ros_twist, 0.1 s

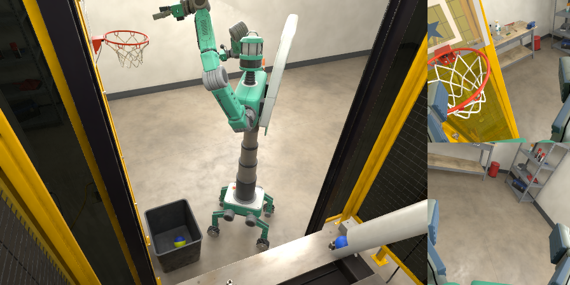R 428 -426 749, 96 17 -22, 20 -97 12, 116. L 460 298 1241, 96 21 -19, 21 -98 -1, 116. Base. Camera -185 1550 1591, 22 -74 -63, -96 -28 0

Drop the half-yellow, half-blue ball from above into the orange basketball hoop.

finished: true
